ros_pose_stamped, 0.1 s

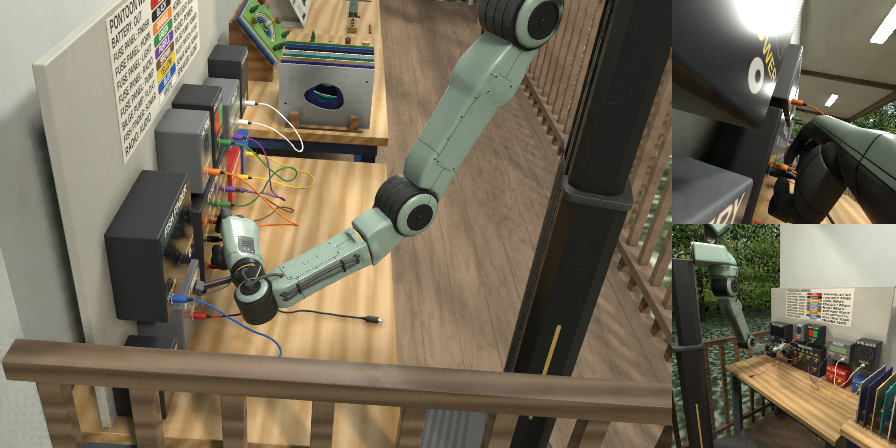R 617 156 126, 62 -56 -55, 11 -64 76, 12, tips 22 35 129, 23 78 131, 8 53 86, -13 48 77. Base. Camera 80 1264 964, 20 -82 -54, -96 -28 6
pose: {position: {x: 0.6165, y: 0.1558, z: 0.1257}, orientation: {x: 0.862, y: 0.184, z: 0.275, w: 0.383}}
gripper: {position: 0.0115}
thumb: {thumb_x: 0.0222, thumb_y: 0.0345, thumb_z: 0.1288}
index: {index_x: 0.0233, index_y: 0.0778, index_z: 0.1305}
middle: {middle_x: 0.0078, middle_y: 0.0525, middle_z: 0.0858}
ring: {ring_x: -0.0134, ring_y: 0.0485, ring_z: 0.0772}
base: {forward: 0.0000, left: 0.0000, turn_left: 0.000}

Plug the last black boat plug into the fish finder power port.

pose: {position: {x: 0.5920, y: 0.1605, z: 0.1333}, orientation: {x: 0.864, y: 0.193, z: 0.280, w: 0.371}}
gripper: {position: 0.0118}
thumb: {thumb_x: 0.0217, thumb_y: 0.0342, thumb_z: 0.1285}
index: {index_x: 0.0233, index_y: 0.0772, index_z: 0.1304}
middle: {middle_x: 0.0078, middle_y: 0.0526, middle_z: 0.0887}
ring: {ring_x: -0.0134, ring_y: 0.0485, ring_z: 0.0794}
base: {forward: 0.0001, left: 0.0000, turn_left: 0.000}
